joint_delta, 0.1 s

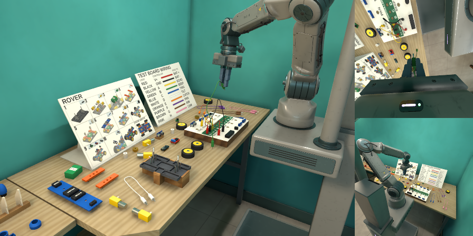R joints -101 41 -113 135 -133 -73 64, 344 97 306, 2 12 -99, -98 18 1, 10. Torso joints 537. Base. Camera -73 1168 609, 47 -80 -38, -85 -52 2

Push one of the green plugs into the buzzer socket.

R537480537521519539467490 B500500500
